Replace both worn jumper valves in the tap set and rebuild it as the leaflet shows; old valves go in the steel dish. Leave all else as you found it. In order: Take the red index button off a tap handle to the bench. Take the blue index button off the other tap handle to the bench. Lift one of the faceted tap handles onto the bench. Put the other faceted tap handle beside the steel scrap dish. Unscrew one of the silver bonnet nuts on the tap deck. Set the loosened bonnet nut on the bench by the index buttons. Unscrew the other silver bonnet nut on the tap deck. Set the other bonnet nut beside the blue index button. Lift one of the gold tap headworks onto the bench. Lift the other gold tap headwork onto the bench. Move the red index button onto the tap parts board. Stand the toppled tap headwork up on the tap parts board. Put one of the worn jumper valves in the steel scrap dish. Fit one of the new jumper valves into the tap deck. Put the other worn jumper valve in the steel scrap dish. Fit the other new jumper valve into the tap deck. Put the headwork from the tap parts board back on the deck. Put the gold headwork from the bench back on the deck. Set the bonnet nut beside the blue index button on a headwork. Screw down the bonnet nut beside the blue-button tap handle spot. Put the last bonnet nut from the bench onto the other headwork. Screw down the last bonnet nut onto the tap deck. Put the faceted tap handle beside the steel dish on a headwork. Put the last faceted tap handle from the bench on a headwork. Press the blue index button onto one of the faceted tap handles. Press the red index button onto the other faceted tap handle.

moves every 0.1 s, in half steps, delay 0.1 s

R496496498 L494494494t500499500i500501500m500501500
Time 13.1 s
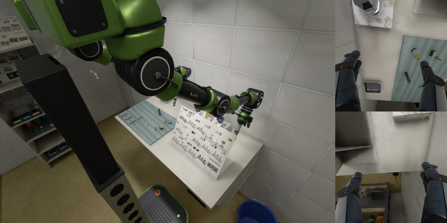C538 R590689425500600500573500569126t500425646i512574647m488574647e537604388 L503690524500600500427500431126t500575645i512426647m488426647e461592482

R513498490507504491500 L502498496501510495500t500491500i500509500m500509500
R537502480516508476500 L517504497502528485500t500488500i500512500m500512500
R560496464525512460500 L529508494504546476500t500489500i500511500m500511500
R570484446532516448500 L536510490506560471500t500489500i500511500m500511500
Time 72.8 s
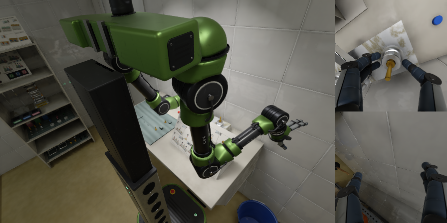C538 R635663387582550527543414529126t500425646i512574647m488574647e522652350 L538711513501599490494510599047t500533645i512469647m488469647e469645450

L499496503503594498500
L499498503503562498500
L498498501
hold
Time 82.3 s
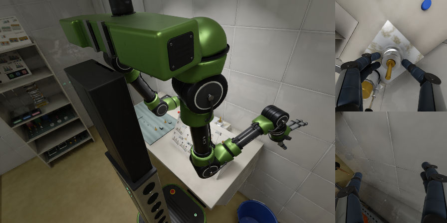C538 R635663387582550527543414529126t500425646i512574647m488574647e522652350 L538710512497600490527510596046t500532645i512469647m488469646e466646448

L498498501502534499500
hold
hold
hold
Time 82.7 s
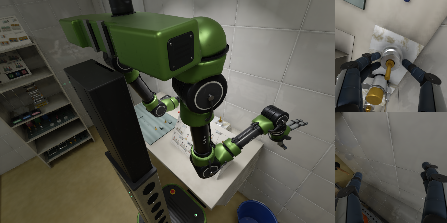C538 R635663387582550527543414529126t500425646i512574647m488574647e522652350 L538710513495600493551509585046t500532645i512469647m488469646e464647448

hold
Lt500496500i500504500m500504500
Lt500495500i500505500
Lt500495500i500505500m500504500
Lt500495500i500505500m500504500
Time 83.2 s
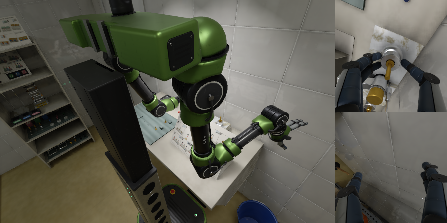C538 R635663387582550527543414529126t500425646i512574647m488574647e522652350 L538710513495600493552509585040t500529645i512472647m488472646e464647448

Lt500495500i500505500m500504500
Lt500501500i500500499m500504500
Lt500497499i500503499m500502500
Lt500490497i500507498m500506498
Lt500484495i500512497m500510497
Lt500483495i500513497m500512497
L497498499500496500500t500484495i500513497
L497498499500480500500m500512497
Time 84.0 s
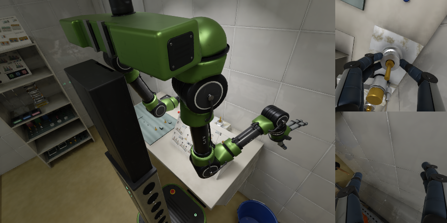C538 R635663387582550527543414529126t500425646i512574647m488574647e522652350 L538710513495600493552509585033t500525645i512475646m488475646e464647448

L497496499500456500500
L496496500500426500500
L495498499500398500500
L495498499500380500500
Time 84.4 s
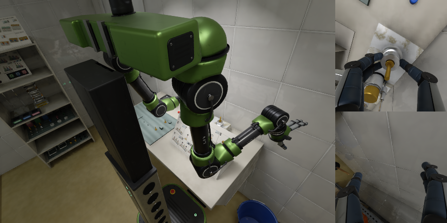C538 R635663387582550527543414529126t500425646i512574647m488574647e522652350 L538710513497600492535509593033t500525645i512475647m488475646e465647448

L495498499500368500500
L495496499500364500500
L496496498501362502500
L496496498499362503500
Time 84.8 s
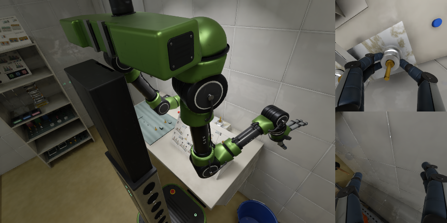C538 R635663387582550527543414529126t500425646i512574647m488574647e521652350 L537710513504600491471510595033t500525645i512475647m488475646e471644450

L495496496499364503500
L496496498499380503500
L496496498499402503500
L496496498498436501500
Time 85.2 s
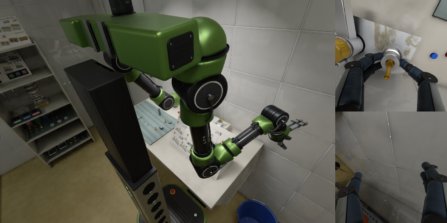C538 R635663387582550527543414529126t500425646i512574647m488574647e521652350 L537710513508600496416509553033t500525645i512475647m488475646e478639456

L498496497498464501500
hold
L499498498
hold
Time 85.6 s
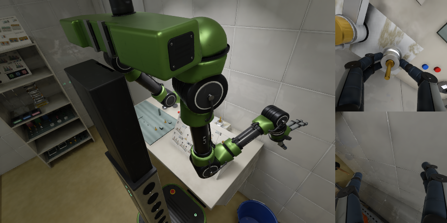C538 R635663387582550527543414529126t500425646i512574647m488574647e521652350 L537710513508600498404508528033t500525645i512475647m488475646e481637458

hold
L499498498499506498500t500489497i500510498m500509498
L499498498499512498500t500496499i500503499m500503499
L499498498500528500500t500501500i500499500m500499500
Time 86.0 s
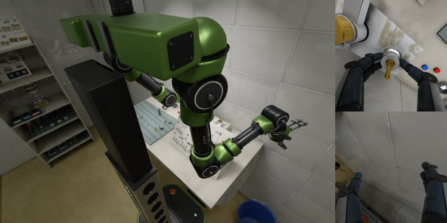C538 R635663387582550527543414529126t500425646i512574647m488574647e521652350 L537710513508600497404509527033t500525645i512475647m488475646e481637459

L500500500500548500500t500502500i500498500m500498500
L500500500500576500500t500503500i500497500m500497500
L498500501500600500500t500503500i500496500m500496500
L498498501502618499500t500504500i500495500m500495500
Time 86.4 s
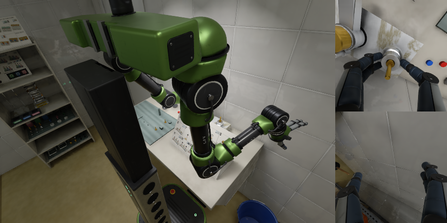C538 R635663387582550527543414529126t500425646i512574647m488574647e521652350 L537710513508600495412509547038t500528645i512473647m488473646e479638457

L498498501502628499500t500504500i500497500
L498498501502632499500t500503500m500498500
L498498501502634499500
L498498501502634499500
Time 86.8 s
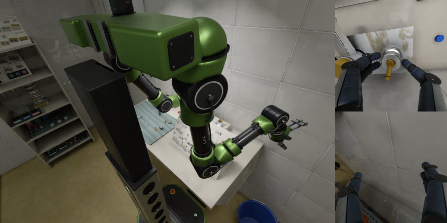C538 R635663387582550527543414529126t500425646i512574647m488574647e522652350 L537710513504600491459510591046t500532645i512469647m488469646e473643452

L498498501503630498500
L501498502503616498500
L501498502503594498500
L499498503503562498500
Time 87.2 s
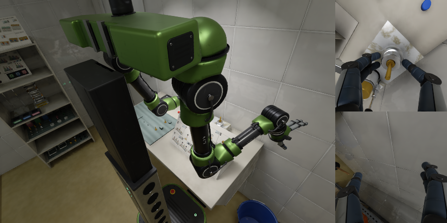C538 R635663387582550527543414529126t500425646i512574647m488574647e522652350 L537710513497599490526510596047t500533645i512469647m488469646e466646448

L498498501
hold
hold
hold
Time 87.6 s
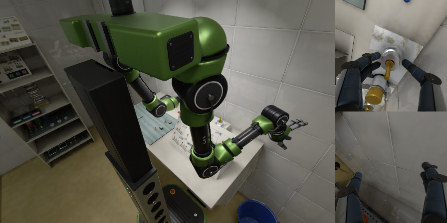C538 R635663387582550527543414529126t500425646i512574647m488574647e522652350 L538710513496600493551508586047t500533645i512469647m488469646e464647448

hold
Lt500496500i500505499m500504500
Lm500505500
Lt500496500i500506499
Lt500496500i500505500m500505500
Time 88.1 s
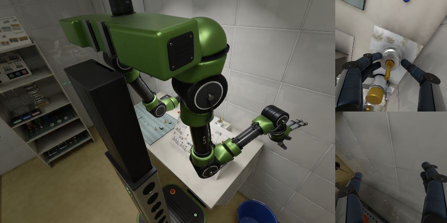C538 R635663387582550527543414529126t500425646i512574647m488574647e522652350 L538710513496600493551508585040t500530645i512472646m488472646e464647448

Lt500496500i500499500m500505500
Lt500496500i500499500m500499500
Lt500498500i500503500m500502500
Lt500492498i500508499m500507498
Lt500486495i500513497m500513496
Lt500485495i500513496m500514496
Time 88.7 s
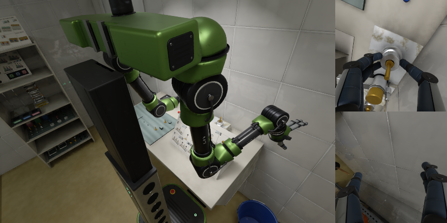C538 R635663387582550527543414529126t500425646i512574647m488574647e522652350 L538710513496600493551508585035t500526645i512474647m488474647e464647448

L497498499500498500500t500485495i500513496m500514496
L497498499498482501500
L497496499498458501500
L497496499498426501500
L496496498500400500500
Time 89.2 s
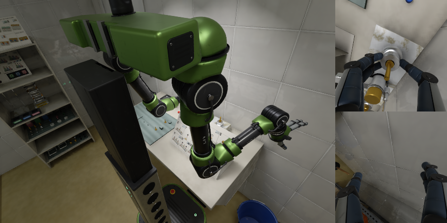C538 R635663387582550527543414529126t500425646i512574647m488574647e522652350 L537710513496600492545509589034t500525645i512475646m488474646e464647448

L496496498500380500500
L496496498500370500500
L496496498501364502500
L496496498501362502500
